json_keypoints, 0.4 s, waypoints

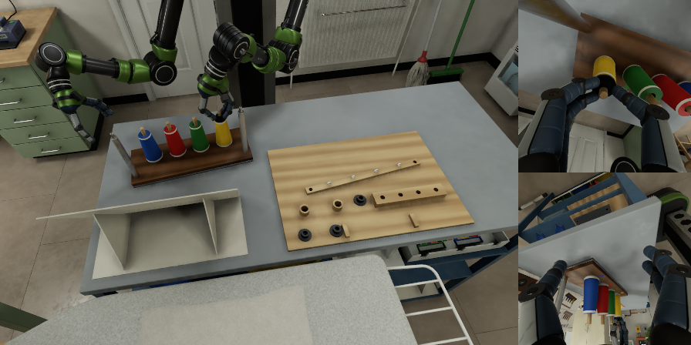R 345 -602 96, 14 39 -91, -94 33 0, 110, tips 0 -65 146, 12 62 147, -12 63 147. L 459 -199 151, 0 0 -100, 23 -97 -1, 17, tips 0 19 145, 12 -15 145, -12 -14 146. Base. Camera 1207 -209 813, -59 10 -80, 21 98 -4
{"right": {"points": [328.2, -649.1, 204.6, 406.8, -623.7, 95.9, 284.1, -580.3, 95.3], "thumb": [0.0, -64.7, 146.0], "index": [11.5, 62.3, 147.1], "middle": [-11.5, 62.9, 146.8]}, "left": {"points": [459.0, -199.5, 271.3, 462.8, -216.9, 151.2, 454.3, -181.0, 151.4], "thumb": [0.0, 19.3, 145.4], "index": [11.5, -15.2, 145.5], "middle": [-11.5, -14.2, 145.6]}, "base": [0.0, 0.0, 0.000]}

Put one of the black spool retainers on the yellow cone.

{"right": {"points": [328.4, -649.1, 204.7, 407.0, -623.7, 96.0, 284.2, -580.3, 95.4], "thumb": [0.0, -64.6, 146.1], "index": [11.5, 62.7, 147.0], "middle": [-11.5, 63.3, 146.7]}, "left": {"points": [458.7, -198.8, 270.0, 464.0, -222.9, 149.9, 452.2, -173.6, 150.1], "thumb": [0.0, 22.5, 145.4], "index": [11.5, -25.2, 146.4], "middle": [-11.5, -25.5, 146.5]}, "base": [-0.3, -0.3, 0.000]}
